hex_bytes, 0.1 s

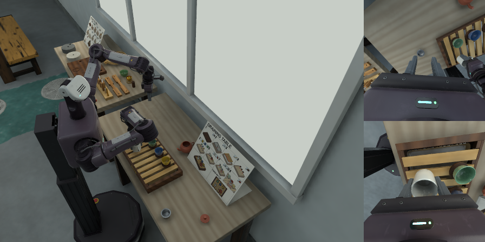R -303 1324 1170, 0 100 0, 86 0 51, 56. L -218 1126 1421, 0 100 0, 0 0 -100, 37. Base. Camera 1440, -1 69 73, 100 1 0

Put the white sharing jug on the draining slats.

8008008008008008008DE800800800800800800A9F800800800
